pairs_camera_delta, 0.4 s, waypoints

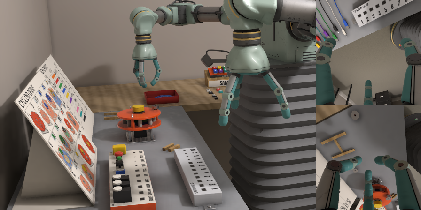R -44 -85 1897, 6 97 23, 71 12 -70, 33, tips 0 -25 147, 21 12 146, -21 12 147. L 199 15 1112, 6 97 24, -21 -22 95, 142, tips 0 82 147, 71 -41 147, -71 -41 147. Base. Camera 494, -6 -97 -23

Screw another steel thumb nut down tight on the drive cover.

R: position x=-13 y=-4 z=+106 rotation rx=-1.1 ry=-28.1 rz=-6.7 grip=-1 thumb thumb_x=+0 thumb_y=+1 thumb_z=+0 index index_x=-1 index_y=+0 index_z=+0 middle middle_x=+0 middle_y=+0 middle_z=+0 | L: position x=+0 y=+0 z=+0 rotation rx=+0.0 ry=+0.0 rz=-0.1 | base forward=+0 left=+0 turn_left=+0.0
